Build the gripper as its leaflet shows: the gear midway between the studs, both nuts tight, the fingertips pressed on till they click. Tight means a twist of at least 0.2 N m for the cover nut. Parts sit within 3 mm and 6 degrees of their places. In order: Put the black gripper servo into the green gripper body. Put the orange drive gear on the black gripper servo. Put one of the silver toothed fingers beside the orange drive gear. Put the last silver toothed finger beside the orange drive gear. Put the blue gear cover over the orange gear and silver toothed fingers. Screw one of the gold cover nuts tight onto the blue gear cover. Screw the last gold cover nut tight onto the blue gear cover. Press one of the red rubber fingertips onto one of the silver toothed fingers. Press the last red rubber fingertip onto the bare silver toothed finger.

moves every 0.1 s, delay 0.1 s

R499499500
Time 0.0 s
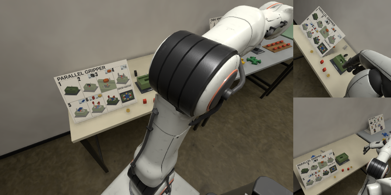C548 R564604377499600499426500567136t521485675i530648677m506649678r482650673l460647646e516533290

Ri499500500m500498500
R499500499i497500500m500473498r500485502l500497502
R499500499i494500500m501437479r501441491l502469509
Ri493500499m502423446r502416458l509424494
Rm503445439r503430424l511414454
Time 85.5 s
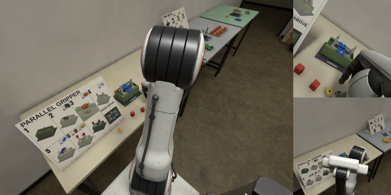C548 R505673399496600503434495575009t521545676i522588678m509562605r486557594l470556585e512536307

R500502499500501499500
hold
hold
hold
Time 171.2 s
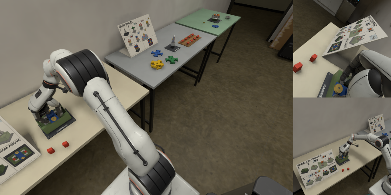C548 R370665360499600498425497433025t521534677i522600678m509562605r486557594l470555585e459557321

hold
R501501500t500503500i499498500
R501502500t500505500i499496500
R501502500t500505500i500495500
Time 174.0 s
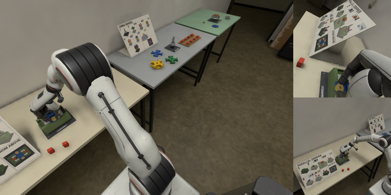C548 R370666360497600498405496469007t518547676i524585677m509564589r486561579l469559572e465549315

R501499500500514503500
R501499500500515502500
R501499500500514502500t510531489
R501499500501511502500
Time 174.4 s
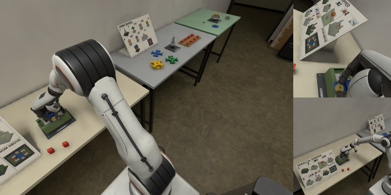C548 R370666360494600498401493489007t518547676i523585677m509564589r486561579l469559572e468545311

R501499500501508501500
R501499500501505500500
R500499500500505501500t512531489
R500499500500505501500
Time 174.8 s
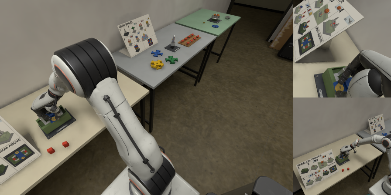C548 R370666360493600500400493498007t518547676i523585677m509564589r486561579l469559572e470544309

R501499500500506500500
R501499500500506500500
R501499500500505501500
R501499500500505501500t513531489
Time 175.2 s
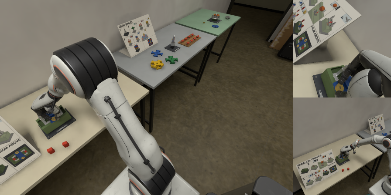C548 R370666360493600500400493505007t518547676i524585677m509564589r486561579l469559572e470543308

R500499500501506501500
R500499500501506500500
R501499500500506500500t514531489i503474490
R501499500500500500500
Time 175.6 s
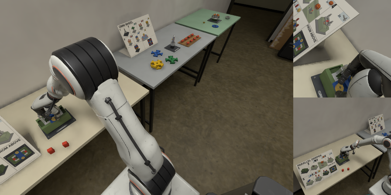C548 R370666360493600501401493513007t518547676i523585677m509564589r486561579l469559572e471542306

hold
hold
Rt514531489
hold
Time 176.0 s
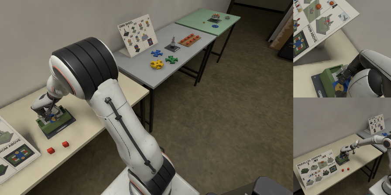C548 R370666360494600501401494510007t519547676i522586677m509564589r486561579l469559572e471543307

Rt514530489i504475490
Rt507515496i502488496
R501498499t499500500i500500501
Rt500499500i500501500
Rt500498500i499501500
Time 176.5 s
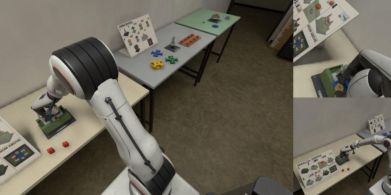C548 R370666360493600501401493510009t518545676i523587678m509564589r486561579l469559572e471543306

Rt501498500i500501499
Rt501497500i500503500
hold
R501498500i499502500m500499502r500499501l500499501
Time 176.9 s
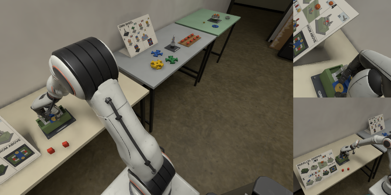C548 R370666360493600501401493511013t519542676i523590678m509564589r486561579l469559572e471542306

R501490500t501495500i499505500m500498507r500497506l501497504
R502481498500499500500t502496500m500499506r500498505l502496506
R508478490500494500500m500499510r500498509l501498507
R514482480500488499500i500501500m499500506
